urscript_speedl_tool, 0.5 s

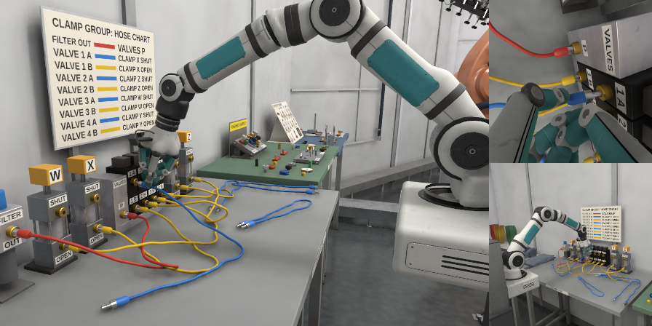R -247 256 942, -33 94 7, -6 -10 99, 24, tips 0 -16 147, -20 6 93, 16 22 146, -10 13 147, 12 4 125. Base. Camera 393, 0 22 98, 100 -1 0

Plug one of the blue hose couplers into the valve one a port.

speedl(in_tool([-0.016, -0.005, 0.006, -0.15, 0.25, 0.10]), a=5)
rq_move(217)
set_thumb([0.000, 0.000, 0.000])
set_index([0.000, 0.000, 0.000])
set_middle([0.000, 0.000, 0.000])
set_ring([0.000, 0.000, 0.000])
set_little([0.000, 0.000, 0.000])
set_base([0.000, 0.000, 0.000])
